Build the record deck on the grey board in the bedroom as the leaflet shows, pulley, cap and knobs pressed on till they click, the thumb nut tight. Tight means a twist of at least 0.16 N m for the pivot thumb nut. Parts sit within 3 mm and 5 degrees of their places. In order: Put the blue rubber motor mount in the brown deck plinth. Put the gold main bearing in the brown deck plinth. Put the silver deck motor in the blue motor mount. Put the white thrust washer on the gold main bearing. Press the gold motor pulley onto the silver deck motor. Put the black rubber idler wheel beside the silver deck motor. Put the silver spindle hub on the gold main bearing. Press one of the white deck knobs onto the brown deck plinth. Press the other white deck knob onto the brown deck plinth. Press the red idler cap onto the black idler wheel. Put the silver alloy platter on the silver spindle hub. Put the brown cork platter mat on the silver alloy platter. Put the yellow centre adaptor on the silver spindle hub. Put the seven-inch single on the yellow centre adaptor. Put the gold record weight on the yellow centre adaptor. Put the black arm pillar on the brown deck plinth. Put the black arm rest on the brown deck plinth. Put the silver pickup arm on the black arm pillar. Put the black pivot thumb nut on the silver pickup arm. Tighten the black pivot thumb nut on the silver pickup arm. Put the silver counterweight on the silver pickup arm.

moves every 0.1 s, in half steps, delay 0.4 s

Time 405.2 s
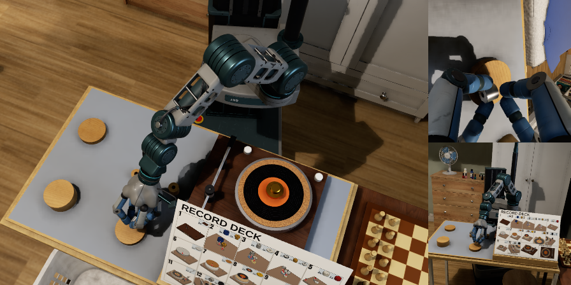C563 R445803344465580450410457494022t500473657i513500652m500514651r474500657e511707412

R602470506498484502500
R607476504498484500500
R607480502498486500500
R603486502498486500500
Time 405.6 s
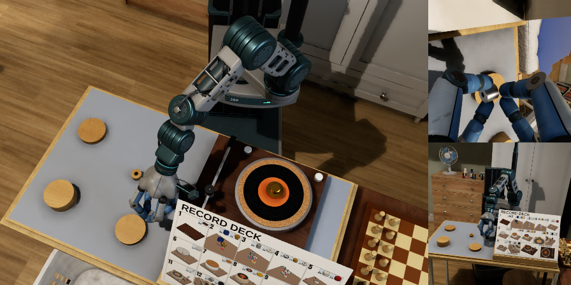C563 R458791344469579447411457488021t500473657i513500651m500513651r474500657e522699418

R577502502
R544520503
R518518501
hold
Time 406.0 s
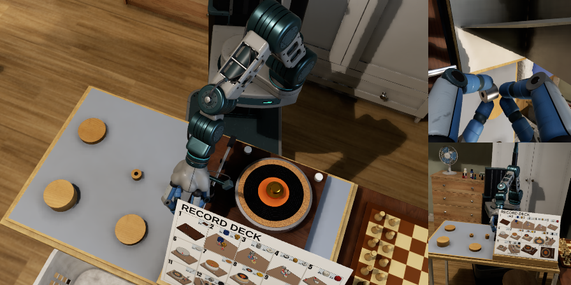C563 R481785345474577442413456479021t500473657i513500651m500513651r474500657e536693426

hold
R500500500
Re501508504
R500508498502498500500
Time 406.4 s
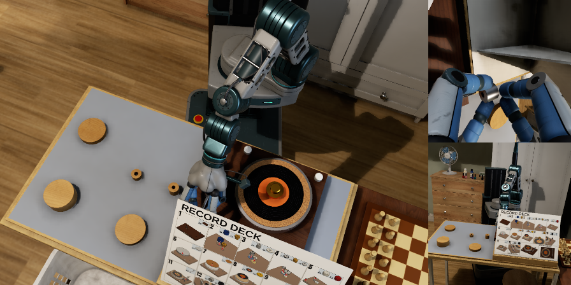C563 R492787345476577441414456476021t500473657i513500651m500513651r474500657e541692428

R502514500
R500518498
R500514500
R500508500
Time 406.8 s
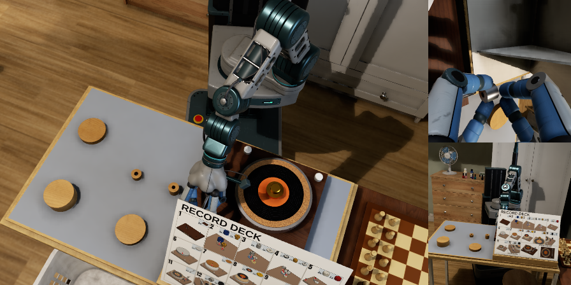C563 R492787345476577441414456476021t500473657i513500651m500513651r474500657e541692429

hold
hold
R500498502
hold
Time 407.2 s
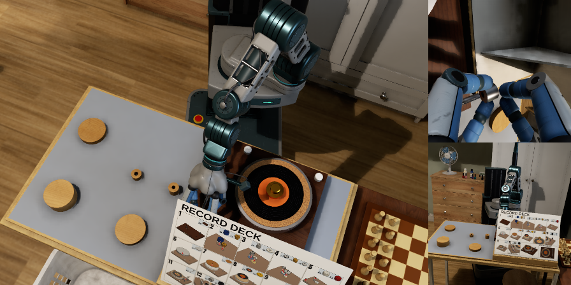C563 R492791345477578442414456475021t500473657i513500651m500513651r474500657e540694427

R500500502
R501500504500498502500
R503500507
R503500507
R503500507
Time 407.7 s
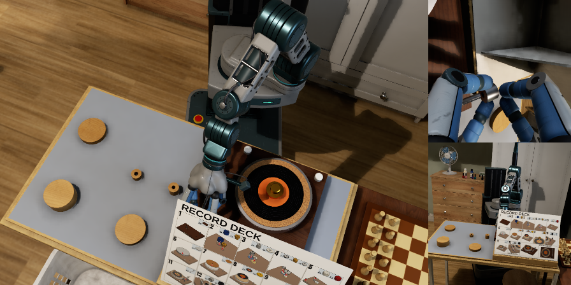C563 R492791345477578442414456475021t500473657i513500651m500513651r474500657e540694427

R505500507
R505500509
R505502509t500509497m500499500r515500493
R504500511
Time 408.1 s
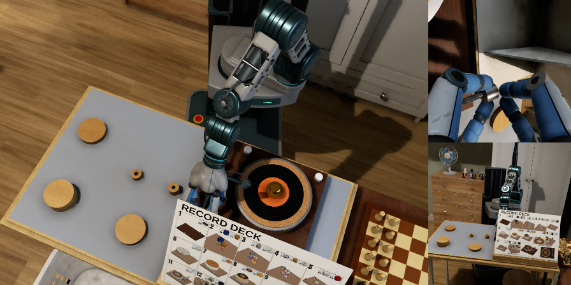C563 R493791346477577441414455475021t500473657i513500651m500513651r474500657e541693428

R506500511
R506498511
R504498511
R504498511
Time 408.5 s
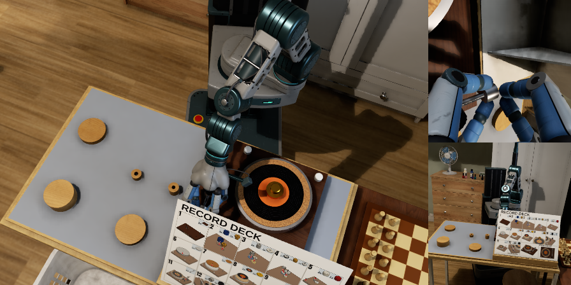C563 R494791348477577441415455475021t500473657i513500651m500513651r474500657e541693429

R505500509
R505500509
R505502509
R504502511
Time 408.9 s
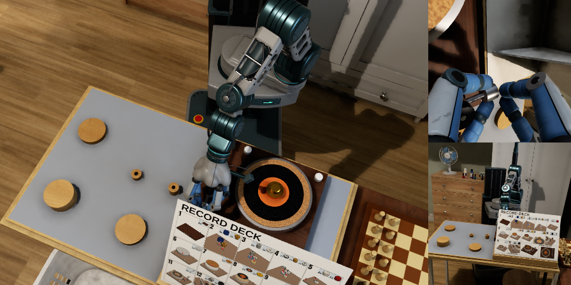C563 R495791350477577441415455475021t500473657i513500651m500513651r474500656e542692431

R505500509
R503500507
hold
hold
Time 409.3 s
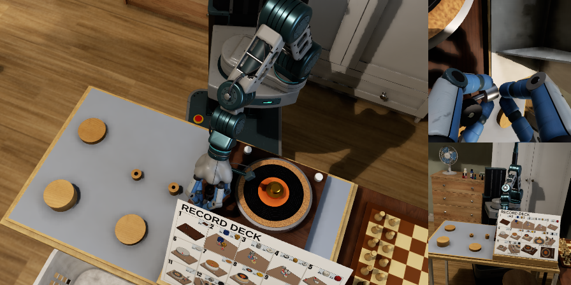C563 R496791352477577441414455475021t500473657i513500651m500513651r474500656e543692432

Rt500507497r511500495
Rt500502499r504500499
Rt500499500i501500500m500501500r499500500
Rt500497500i503500500m500503500r497500500
Rt500495500i506500501m500506501r495500500
Rt500494500i514500504m500513504r493500500
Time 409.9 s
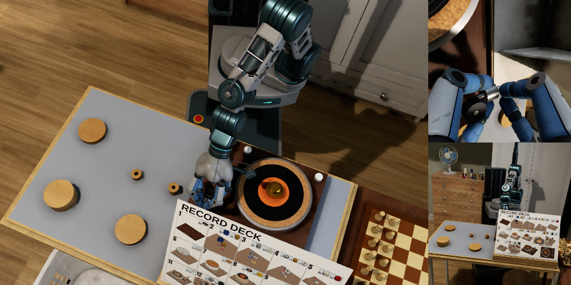C563 R496791353477577441415455475021t500473657i513500651m500513651r474500656e544692433

Rt500495500i515500504m500515504r493500500
Rt500499500i514500504m500513504r496500500
R498496500i509500503m500509503r500500501
R500478502m500506502
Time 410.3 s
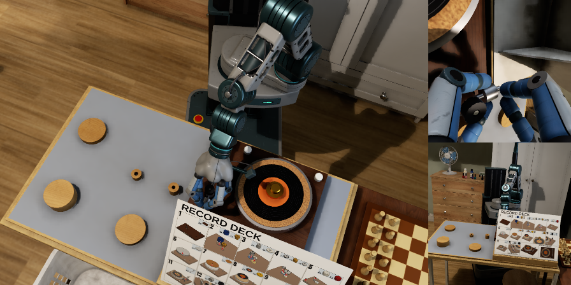C563 R496791354477577441414455474026t500470657i515500651m500515651r471500657e544692433

R499456506i503500501
R503442509i502500501r501500500
R503442507
R504464503
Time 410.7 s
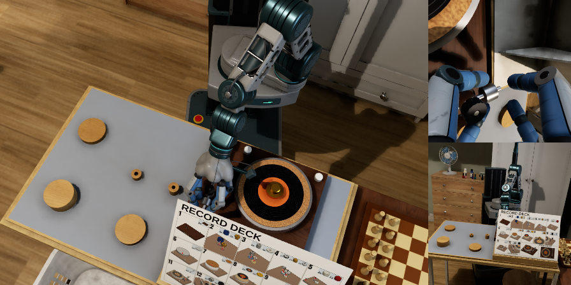C563 R496791353477578441414455474045t500466657i530500656m500530656r465500657e544691433

R500488500
hold
R500500500
R501498504500500498500t500497501i503500500m500503501r497500500
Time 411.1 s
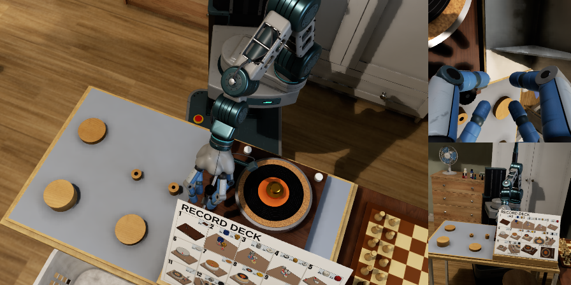C563 R497780355476577441415455475047t500467657i533500657m500533657r467500658e549688439

R507488521509500495500
R514480543519502493500t500498500
R522488566530502488500i501500500
R528502583541502484500m500501500
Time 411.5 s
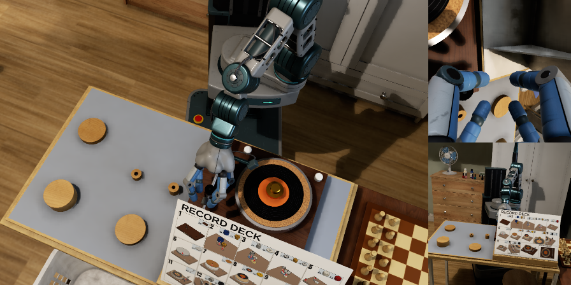C563 R497779355477577441414455475047t500467657i533500658m500533657r467500658e549688440

R530508592545502481500
R532508592545502481500
R531510590545502481500
R528514583545500481500
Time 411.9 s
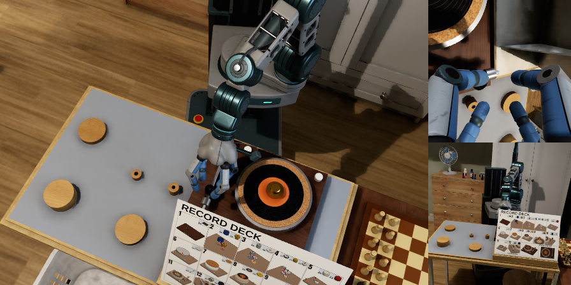C563 R500776364480585451412463470052t500464658i536500658m500536658r464500658e553687444

R525522571537500485500
R522532556526500490500
R518536541
R514532526
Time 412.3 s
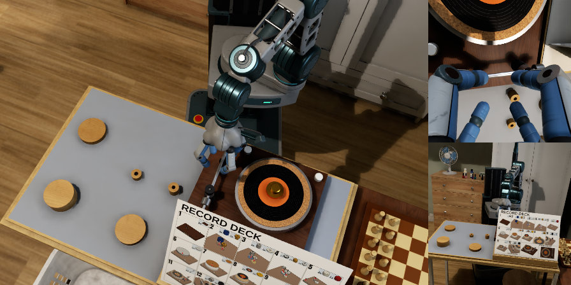C563 R506778381490597477409482464053t500464657i536500658m500536658r464500658e555686446

R508522515502502498500
R505514509
hold
hold
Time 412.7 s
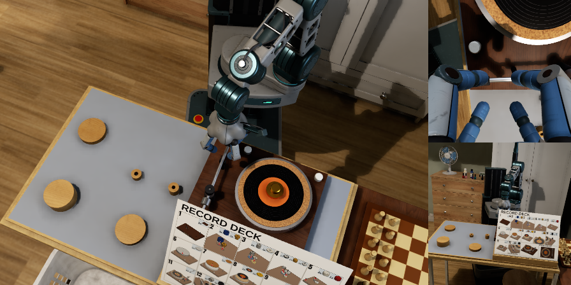C563 R512784396500600499408499462053t500464657i536500658m500536658r464500658e555686445

hold
hold
R500514500
R500526502
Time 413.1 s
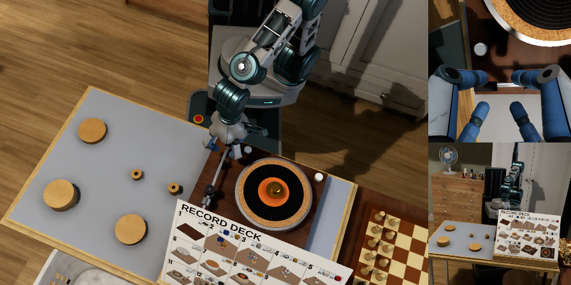C563 R513788399501600500407501462053t500464657i536500658m500536658r464500658e554686445

R502528502
R504520501
R508512499
R510504498
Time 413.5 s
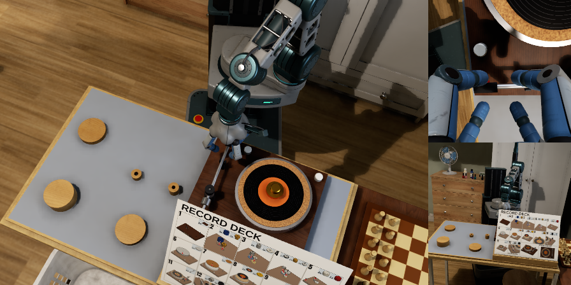C563 R513789399500600500407500462053t500464657i536500658m500536658r464500658e554686444

R512500498
R511498496
R505488497
R498478500
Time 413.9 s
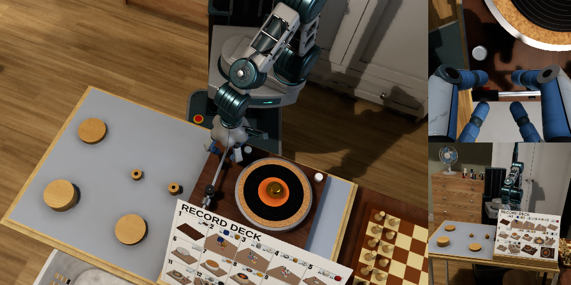C563 R514794399501600500407501462053t500464657i536500658m500536658r464500658e553687443

R498472502
R500472502
R502482502
hold
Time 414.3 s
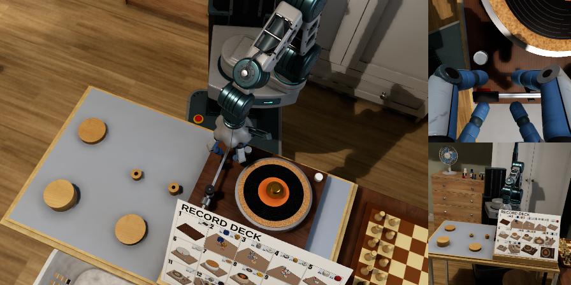C563 R516793398500600500407500462053t500464657i536500658m500536658r464500658e554687444

hold
hold
R494470499
R486442500
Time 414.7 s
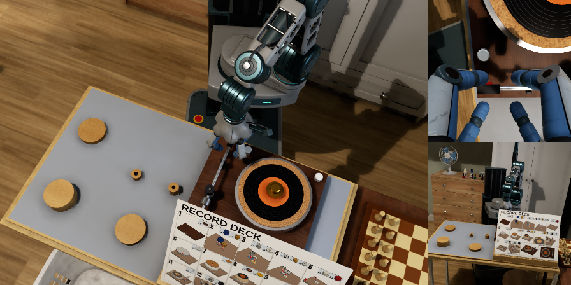C563 R516787399500600500407500462053t500464657i536500658m500536658r464500658e556686446

R464432509
R441436517
R417442524
R406450530e469502479
R404456532
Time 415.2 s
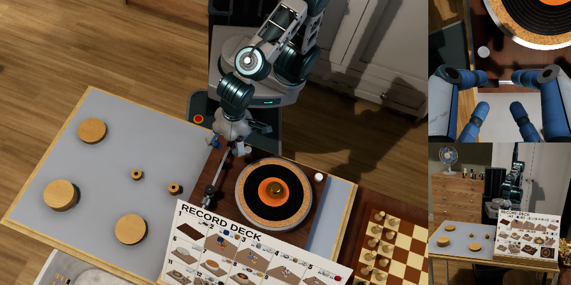C563 R514781399500600500407500462053t500464657i536500658m500536658r464500658e557686448

R410458533
R429468525
R455480517
R482490509
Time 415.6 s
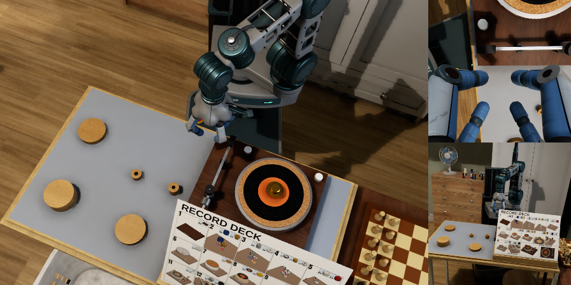C563 R499769403501600499407500462053t500464657i536500658m500536658r464500658e555686445

hold
R500500500
hold
hold
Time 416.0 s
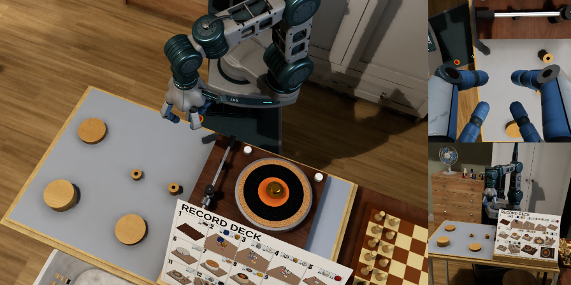C563 R485762408501600500407501462053t500464657i536500658m500536658r464500658e547686441

hold
hold
hold
hold
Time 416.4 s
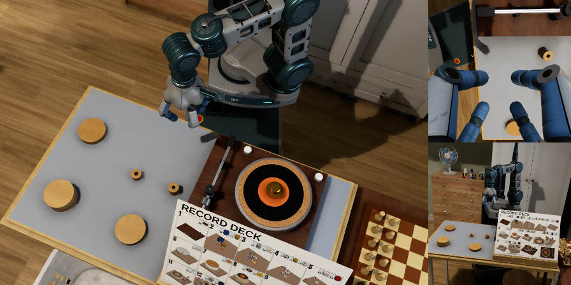C563 R483761409501600500407500462053t500464657i536500658m500536658r464500658e547686441

hold
hold
hold
hold
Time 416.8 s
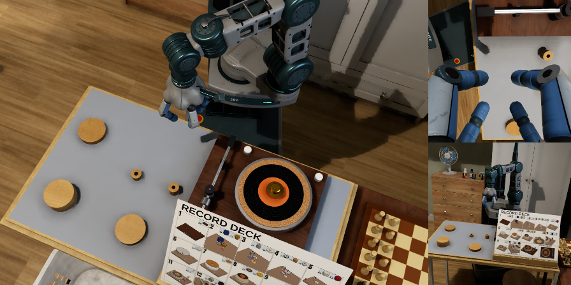C563 R483762409501600500407500462053t500464657i536500658m500536658r464500658e547686441

hold
hold
hold
hold
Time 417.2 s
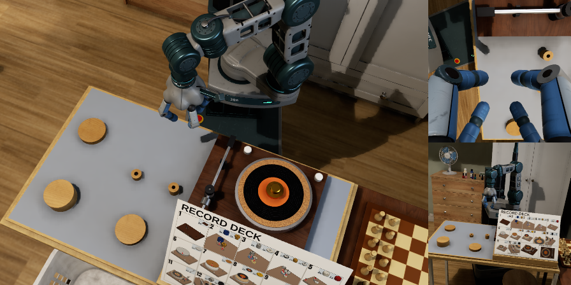C563 R483762409501600500407500462053t500464657i536500658m500536658r464500658e547686441

done
